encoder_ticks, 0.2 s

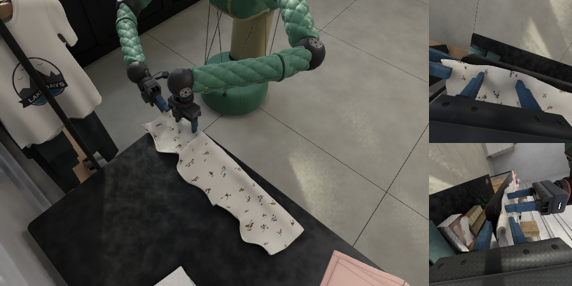R joints 71 6 -76 70 117 -25 39, 904 358 837, 17 96 -22, 3 22 98, 36. L joints 83 52 -76 79 84 -97 30, 902 465 850, 0 0 -100, -8 100 0, 69. Torso joints 489. Camera 1302 955 1680, -41 -36 -84, -68 74 2
2858,2117,1180,2843,3383,1763,2489,36,2995,2639,1186,2947,3001,940,2394,69,489

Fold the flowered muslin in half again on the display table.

2858,2123,1180,2849,3382,1762,2492,46,2993,2639,1184,2947,3000,942,2394,69,489
